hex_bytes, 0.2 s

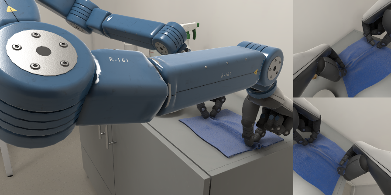R 291 392 668, -9 99 8, 82 3 57, 0, tips 23 52 174, 23 81 175, 9 64 89, -15 61 80, -31 59 72. L 203 391 837, 4 99 -12, -94 0 -33, 0, tips 22 -56 174, 23 -81 176, 9 -64 89, -14 -61 79, -31 -59 72. Camera 412, 0 37 93, 100 0 0

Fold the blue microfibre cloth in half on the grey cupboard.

7FB7FA7F4800800800FFF8008008008008008008008008008008008008008008008008017FA800800800FFF8047D880280C8127FA800800800800800800800800800
